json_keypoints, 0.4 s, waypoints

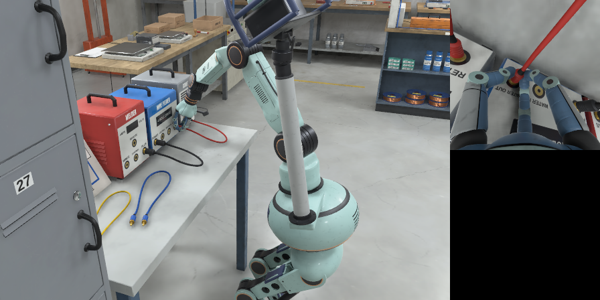R 555 -230 924, 44 0 -90, 2 100 1, 7, tips 0 -26 145, 5 0 147, -3 1 147. Base. Camera -301 1352 1696, 33 -83 -45, -93 -36 -1
{"arm": {"points": [502.6, -229.3, 1032.3, 554.9, -243.3, 924.4, 555.4, -216.2, 924.5], "thumb": [0.0, -25.6, 144.9], "index": [5.5, 0.2, 146.6], "middle": [-3.5, 0.6, 146.9]}, "base": [0.0, 0.0, 0.000]}

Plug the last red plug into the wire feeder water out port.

{"arm": {"points": [500.4, -228.8, 1033.2, 553.1, -246.3, 925.4, 553.6, -212.0, 925.6], "thumb": [0.0, -36.6, 144.9], "index": [0.8, 0.2, 143.1], "middle": [0.3, 0.1, 142.5]}}
